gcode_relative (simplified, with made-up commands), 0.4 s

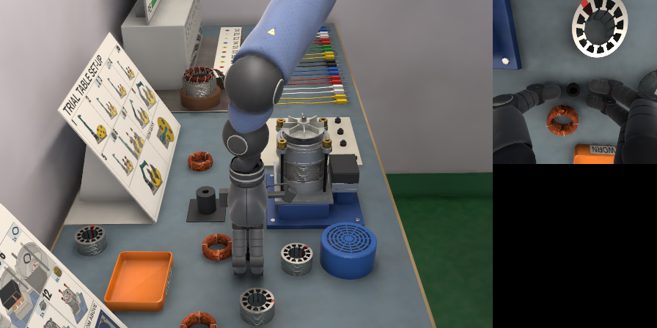R 704 17 3, 0 0 -100, -34 94 0, 43, tips 0 -35 159, 15 32 160, -15 29 160. Base. Camera 383 782 727, 33 -78 -53, -93 -37 -3

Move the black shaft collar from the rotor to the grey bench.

G91 G1 X-0.1 Y0.4 Z4.1 A0.1 B0.1 C-0.2 S63.0
M100 (thumb) 0.0 -4.2 1.6
M100 (index) 0.0 -5.2 0.3
